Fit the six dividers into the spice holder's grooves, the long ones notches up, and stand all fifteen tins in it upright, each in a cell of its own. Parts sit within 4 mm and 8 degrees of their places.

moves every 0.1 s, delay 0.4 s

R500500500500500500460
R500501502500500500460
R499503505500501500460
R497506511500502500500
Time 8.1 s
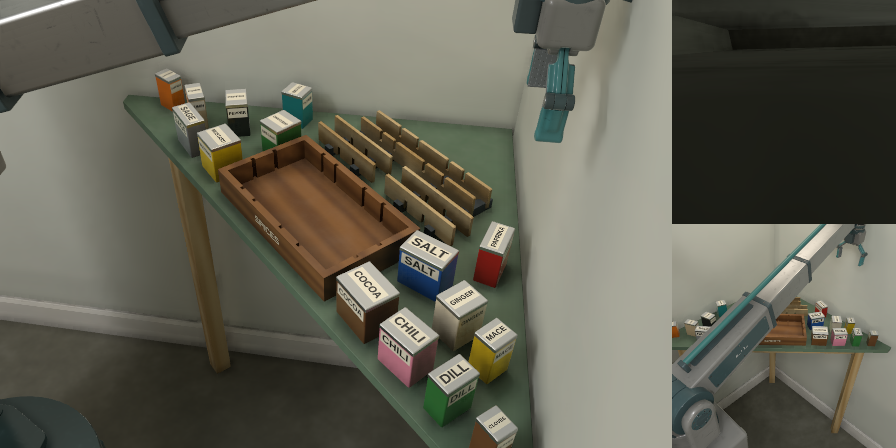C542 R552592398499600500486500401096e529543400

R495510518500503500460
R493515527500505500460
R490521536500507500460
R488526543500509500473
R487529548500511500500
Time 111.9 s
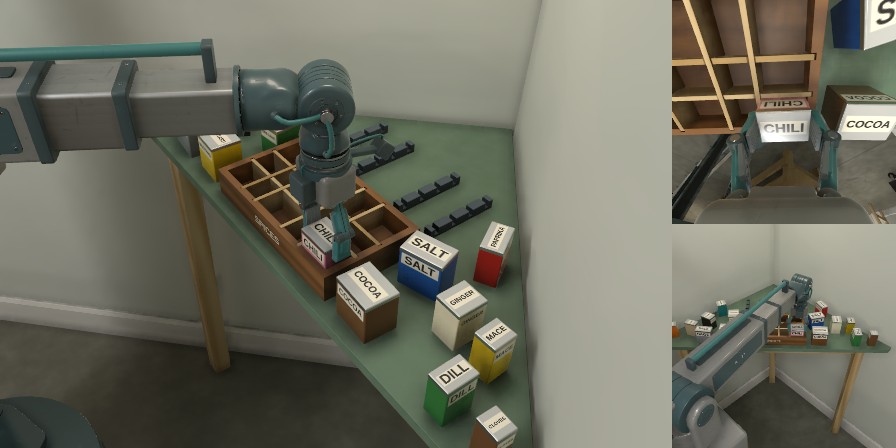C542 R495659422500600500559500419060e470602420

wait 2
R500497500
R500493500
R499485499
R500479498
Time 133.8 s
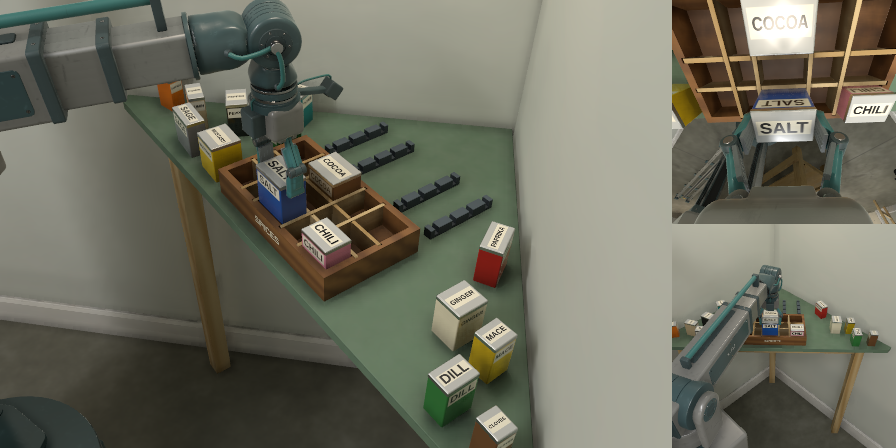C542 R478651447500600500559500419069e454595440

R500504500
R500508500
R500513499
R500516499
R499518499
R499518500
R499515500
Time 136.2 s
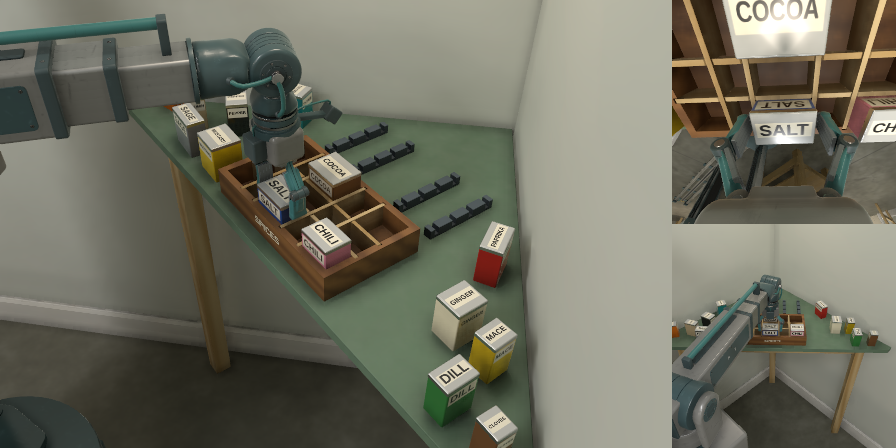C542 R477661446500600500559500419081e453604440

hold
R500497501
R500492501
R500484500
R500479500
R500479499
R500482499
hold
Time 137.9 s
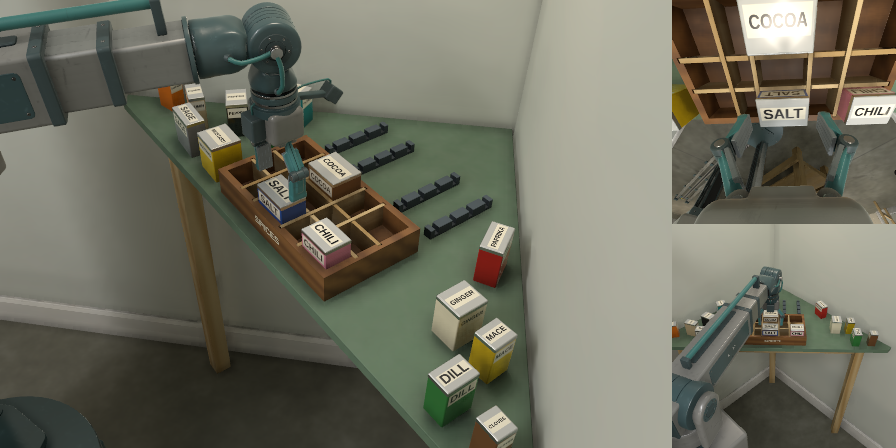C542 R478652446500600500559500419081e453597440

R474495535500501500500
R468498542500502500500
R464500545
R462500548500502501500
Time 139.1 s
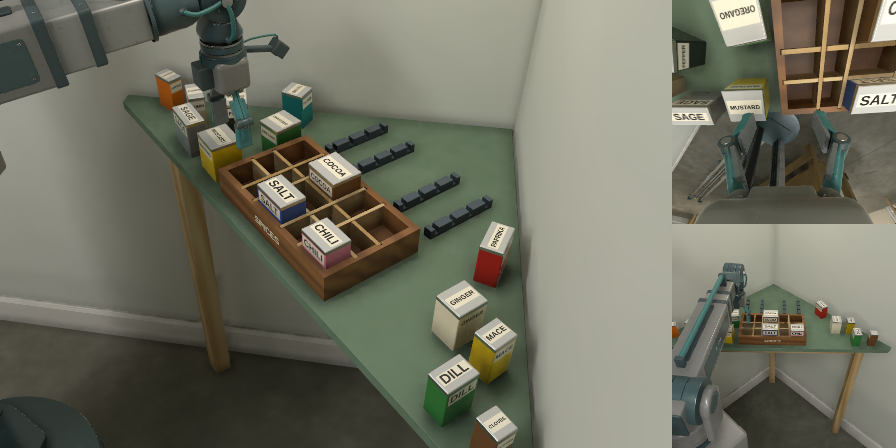C542 R455648476500600499556499417072e433594464

R499513503
R500508501
hold
hold
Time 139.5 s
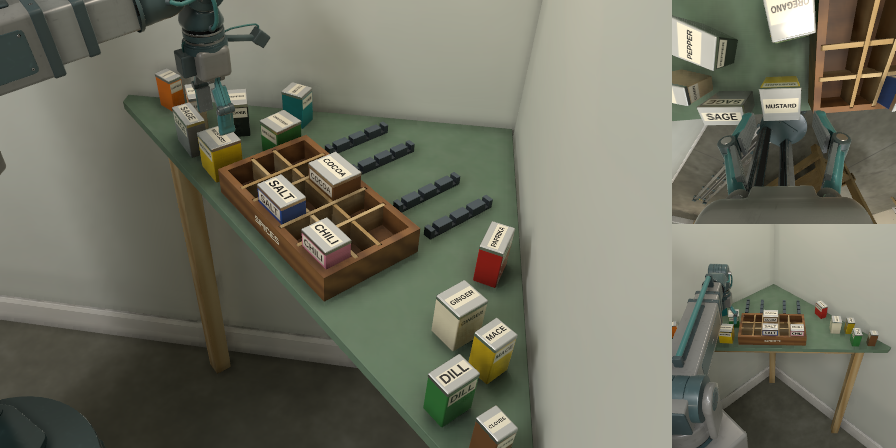C542 R448650486500600499555500416072e427595472

hold
hold
hold
hold
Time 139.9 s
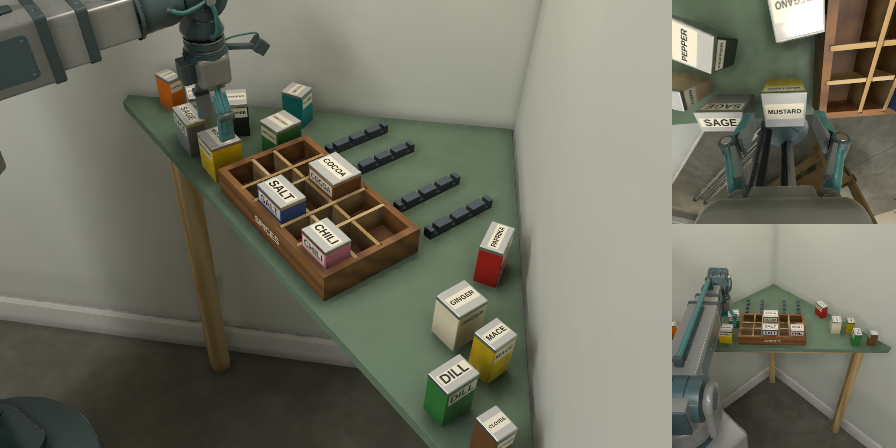C542 R448653486500600500555500416072e427598472

R501504500
R502509500
R502515500500501500500
R501519500
R500519500
R500516500
hold
R500505500
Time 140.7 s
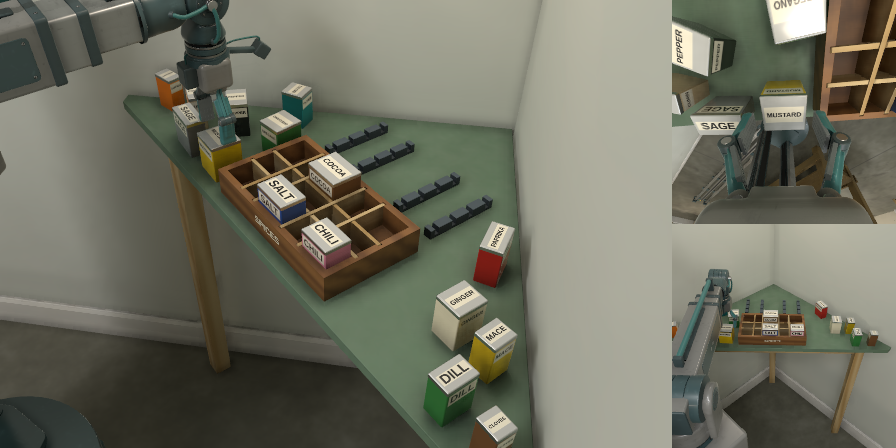C542 R448655487500600500555500416072e428600472

hold
hold
hold
R500500500500500500460
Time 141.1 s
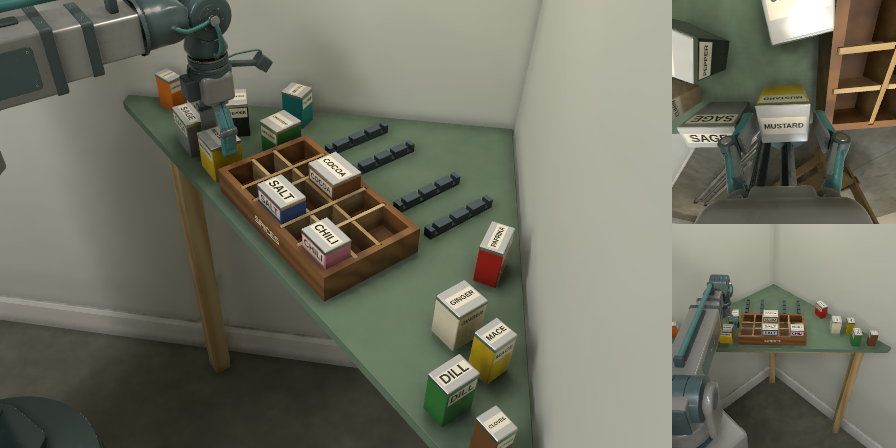C542 R448661487500600500554500416072e428604472

R500500500500500500460
R500500500500500500460
R500500500500500500460
R500500500500500500460
R500500500500500500490
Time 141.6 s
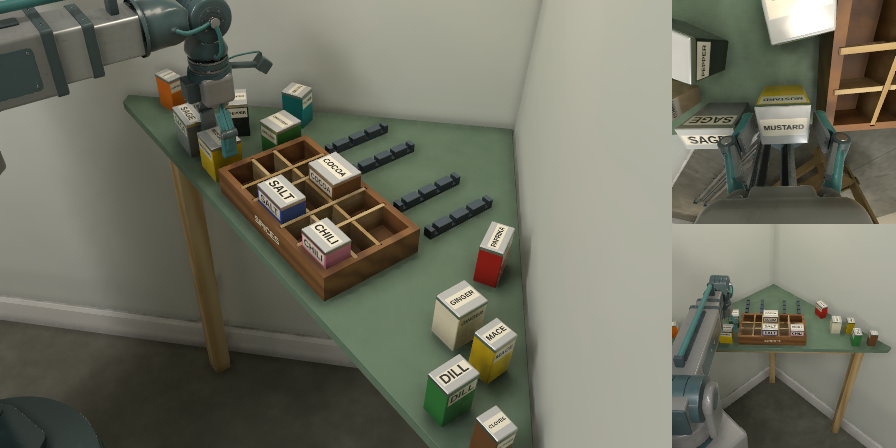C542 R448661487500600500554500416072e428604472

R500500500500500500490
R500500500500500500490
hold
hold
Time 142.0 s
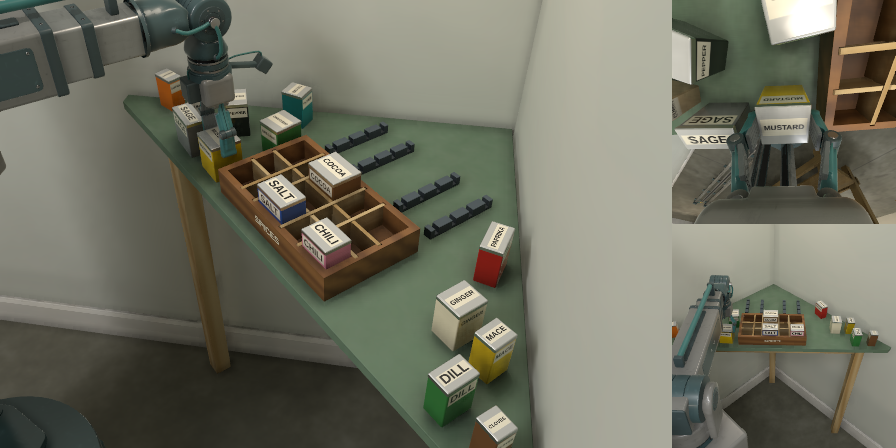C542 R448661487500600500554500416059e428604472

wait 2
R500496501
R500491502
R500482501
R501472500
R501461499
R501453498
R504451495
R510455490
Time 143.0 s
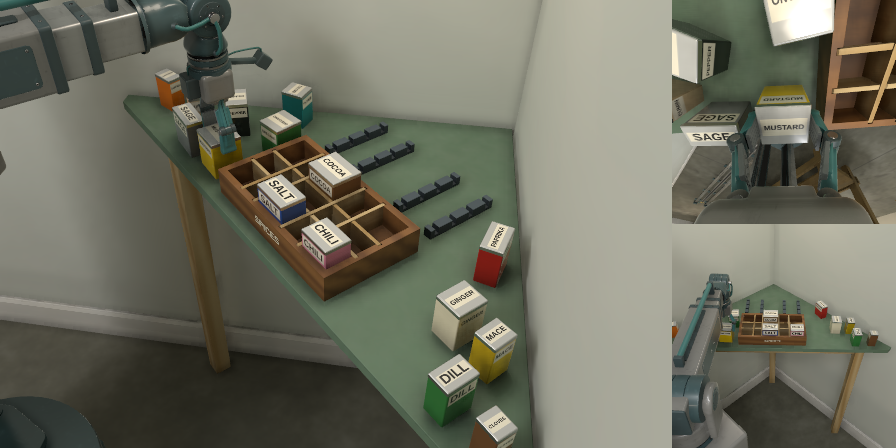C542 R448659487500600500554500416059e428602473

R523469481
R536484472499499500500
R546496465
R551501461499498500500
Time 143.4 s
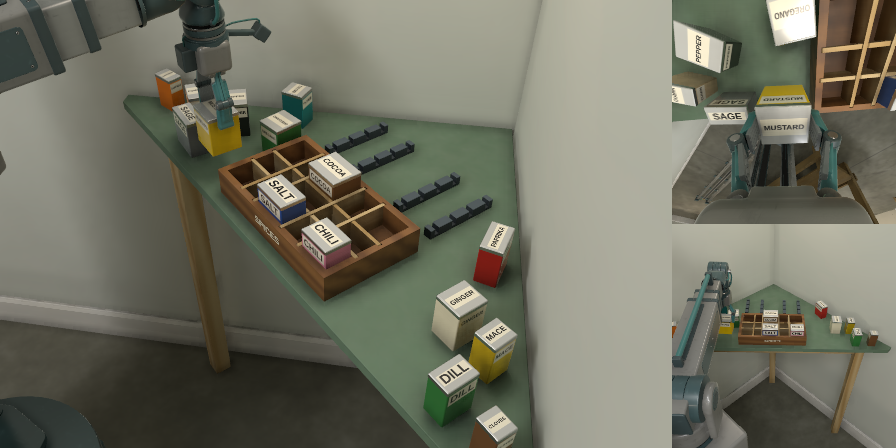C542 R449645486500600500554500416059e428591472

R552502460
R553501460
R553500461500499500500
R553500463
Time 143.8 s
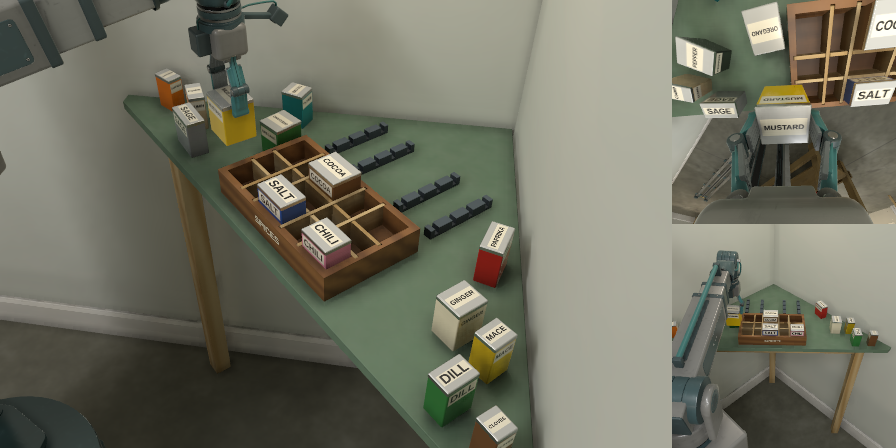C542 R460638477499600500555500416059e441585464

R552501463500498500500
R552501463
R553501462500498499500
R553499462
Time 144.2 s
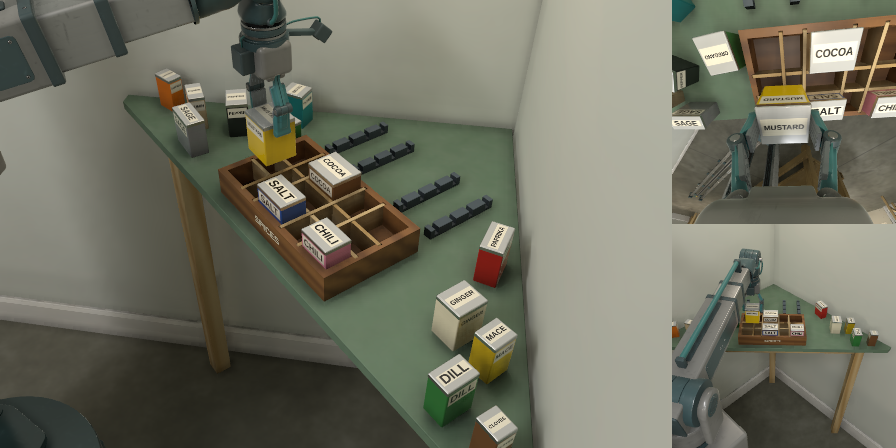C542 R475638466499600500556500417059e453585457

R552499463
R549499465499499500500
R543500468
R535502473
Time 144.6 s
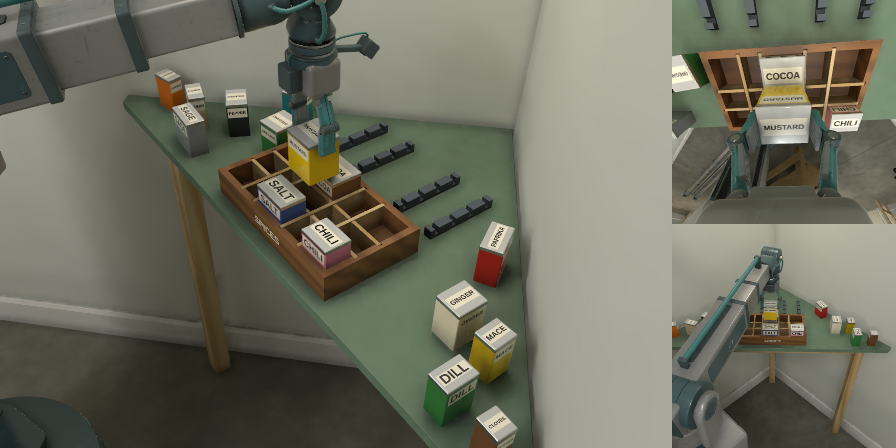C542 R492639454499600500557501418059e469585447

R525507481
R516512488500500499500
R508518494
R503520496
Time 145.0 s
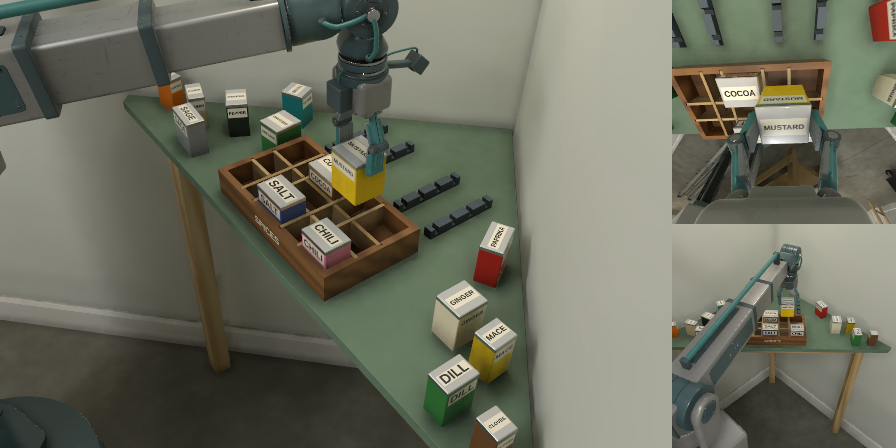C542 R508639443499600500558500419059e485585438

R500518498
R499514499
R499508500
hold
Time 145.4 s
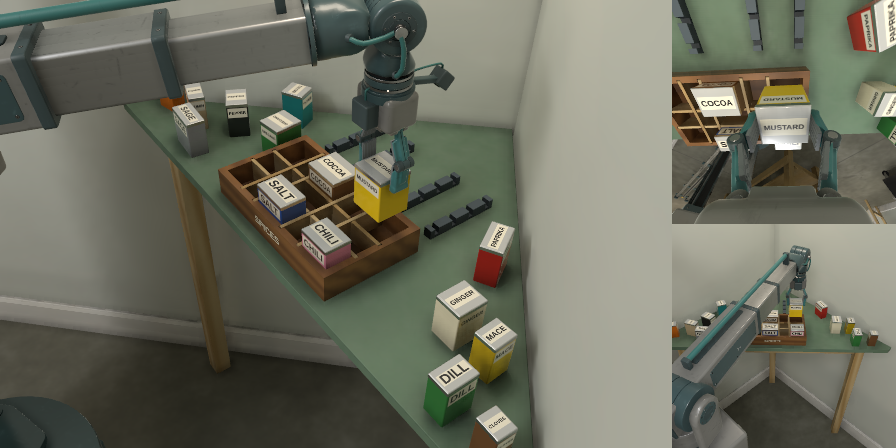C542 R515642438499600500559500419059e491588434

hold
hold
hold
hold
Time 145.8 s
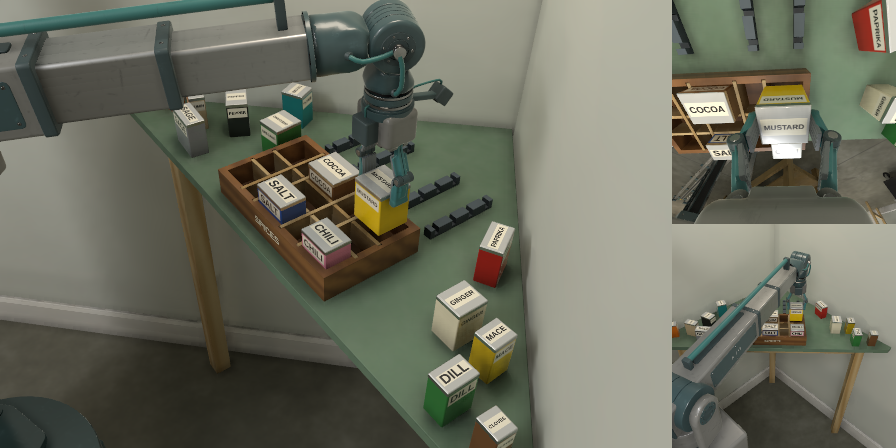C542 R515647437500600500559500419059e491592433

hold
R501500500
R501501499
R502503499
R502504498
R502504499
R501503499
R501503500
